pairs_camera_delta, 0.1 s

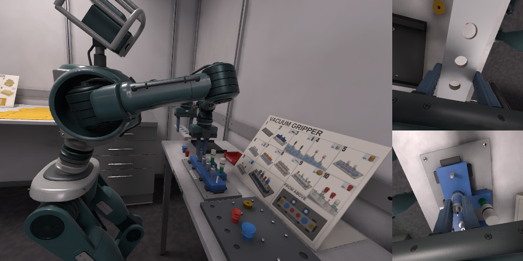R 20 96 802, -11 97 23, 94 2 34, 17. L -66 -4 1002, -11 96 24, -95 -3 -32, 56. Base. Camera 345, 10 -97 -24

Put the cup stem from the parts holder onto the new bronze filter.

R: position x=+0 y=+4 z=+1 rotation rx=+0.1 ry=+0.0 rz=+0.0 grip=-9 | L: position x=+0 y=-1 z=+0 grip=-6 | base forward=+0 left=+0 turn_left=+0.0
